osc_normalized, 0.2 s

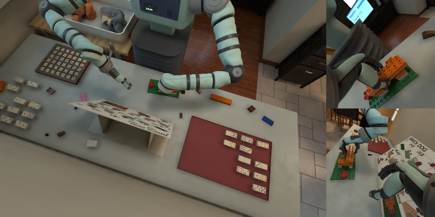R 404 -67 898, -27 16 -95, 52 85 -1, 46, tips 12 10 104, 18 68 105, 4 69 105. L 297 143 807, 0 1 -100, 99 15 0, 27, tips 13 -18 104, 18 -57 105, 3 -58 105. Base. Camera 777 199 1597, -39 -6 -92, -30 95 6

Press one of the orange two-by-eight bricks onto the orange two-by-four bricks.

[0.000, 0.000, 0.000, 0.000, 0.000, 0.000, -0.14, 0.000, 0.000, 0.000, 0.000, 0.000, 0.000, 0.000, 0.000, 0.000, -0.004, 0.000, -0.019, 0.000, 0.000, 0.000, 0.71, 0.000, 0.000, 0.000, 0.000, 0.000, 0.000, 0.000, 0.000, 0.000, 0.000, 0.000, 0.000]
